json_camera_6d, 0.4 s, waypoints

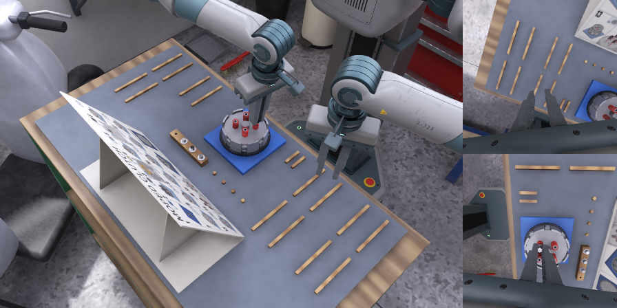R 63 -92 1052, -7 50 86, -82 46 -33, 10. L 208 35 902, 1 59 81, -95 -25 19, 24. Camera 909, -1 -59 -81
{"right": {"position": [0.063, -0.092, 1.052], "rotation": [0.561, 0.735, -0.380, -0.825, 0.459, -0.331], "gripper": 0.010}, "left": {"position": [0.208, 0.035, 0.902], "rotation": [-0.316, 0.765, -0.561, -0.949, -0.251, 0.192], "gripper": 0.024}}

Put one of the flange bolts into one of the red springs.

{"right": {"position": [0.064, -0.093, 1.050], "rotation": [0.561, 0.734, -0.382, -0.825, 0.459, -0.331], "gripper": 0.000}, "left": {"position": [0.208, 0.035, 0.902], "rotation": [-0.316, 0.765, -0.561, -0.949, -0.251, 0.192], "gripper": 0.024}}
